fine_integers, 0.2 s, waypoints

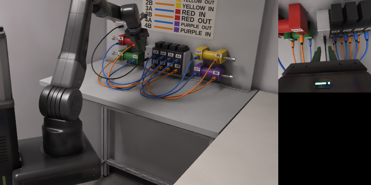R 570 449 156, 42 28 -86, 55 -83 0, 24. Base. Camera -150 -1106 565, 39 85 -36, 91 -41 4
57040,44920,15554,-27722,-8332,-7459,2444,0,0,0

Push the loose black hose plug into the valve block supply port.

54743,43322,19692,-27757,-8325,-7413,6044,18,10,0
